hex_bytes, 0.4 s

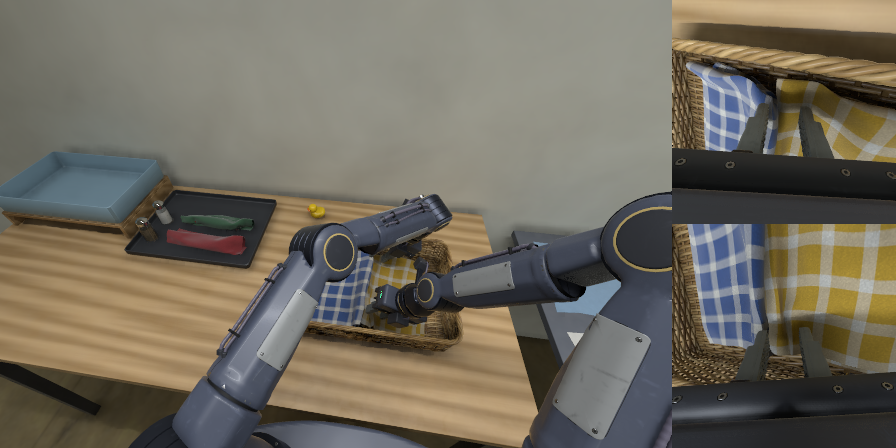R 99 666 361, -41 86 30, 88 46 -12, 30. L 121 666 536, -44 88 16, 88 46 -12, 30. Base. Head 8 45. Camera 726, 0 71 70, 100 0 0

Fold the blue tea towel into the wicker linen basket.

88B7705B66DE7F77BAA9E83377F59D6E37EE7ECB28800800800800800
